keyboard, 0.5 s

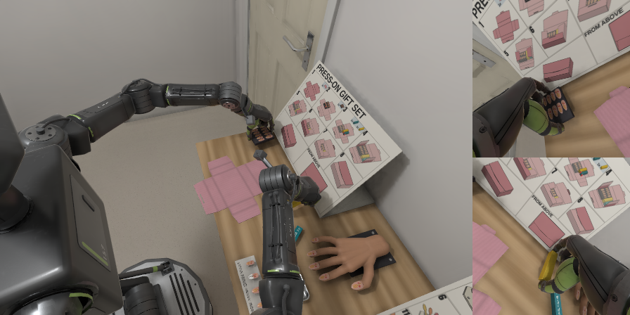R 167 689 401, 0 100 0, 89 0 46, 44, tips 15 6 124, 15 86 125, 6 44 63, -10 43 56, -22 42 51. L 76 697 687, 0 100 0, -91 0 -41, 49, tips 15 -6 125, 15 -94 126, 6 -45 64, -10 -41 57, -21 -40 52. Base. Camera 1548, -1 77 64, 100 2 0

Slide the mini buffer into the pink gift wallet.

R> x15 L> a7 r6 s10 x15 ring 0 -1 -1 little 0 -1 -1
